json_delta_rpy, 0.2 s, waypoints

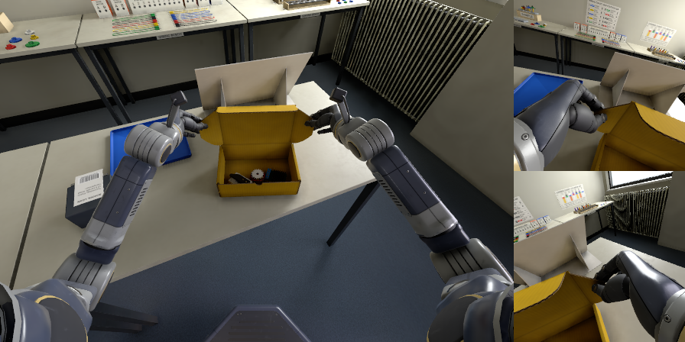R 628 -159 1041, 48 61 -63, 81 -58 7, 0, tips 15 39 124, 21 50 125, 5 52 125, -13 53 122, -28 49 109. L 614 163 1042, 53 -56 -63, -76 -65 -7, 0, tips 16 -38 124, 21 -49 125, 6 -51 125, -13 -51 122, -28 -49 109. Base. Head 0 52. Camera 108 0 1460, 62 0 -79, 0 -100 0

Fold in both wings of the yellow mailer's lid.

{"right": {"position": {"x": -6.6, "y": 4.7, "z": -2.5}, "rotation": {"roll": 1.0, "pitch": 0.1, "yaw": -9.0}, "thumb": {"thumb_x": 5.0, "thumb_y": 33.8, "thumb_z": -18.4}, "index": {"index_x": -2.8, "index_y": -20.4, "index_z": -9.9}, "middle": {"middle_x": 0.1, "middle_y": -9.7, "middle_z": -5.2}, "ring": {"ring_x": 1.1, "ring_y": -6.4, "ring_z": -2.7}, "little": {"little_x": 0.1, "little_y": 0.0, "little_z": 0.0}}, "left": {"position": {"x": -6.8, "y": -6.8, "z": -2.5}, "rotation": {"roll": -0.9, "pitch": 0.6, "yaw": 9.0}, "thumb": {"thumb_x": 3.7, "thumb_y": -33.1, "thumb_z": -18.1}, "index": {"index_x": -2.1, "index_y": 21.5, "index_z": -11.0}, "middle": {"middle_x": -0.6, "middle_y": 10.0, "middle_z": -5.5}, "ring": {"ring_x": 1.2, "ring_y": 5.7, "ring_z": -2.5}, "little": {"little_x": 0.0, "little_y": 0.1, "little_z": -0.3}}, "base": {"forward": 0.2, "left": 0.1, "turn_left": 0.0}, "head": {"pan": 0.1, "tilt": -0.1}}
